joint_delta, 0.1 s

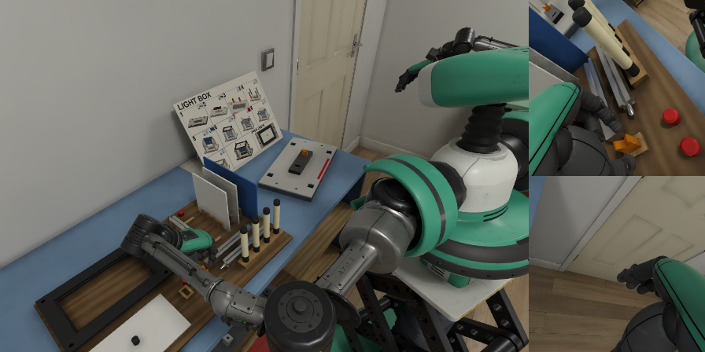R joints 13 109 21 122 97 -70 39, 445 -305 1132, 0 0 -100, 100 0 0, 96, tips 15 -12 123, 21 106 124, 4 106 125, -13 107 122, -28 104 102. L joints 104 116 -97 91 124 -91 -93, 262 555 928, 0 0 -100, -36 93 0, 16, tips 15 -25 124, 15 -69 125, 7 -43 74, -10 -40 66, -22 -39 60. Torso joints 231. Base. Camera -211 638 1554, 70 -38 -60, -48 -88 -1

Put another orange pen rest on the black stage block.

L498501492502500509495499t500500500i500501500m500500500r500500500l500500500 B500500500
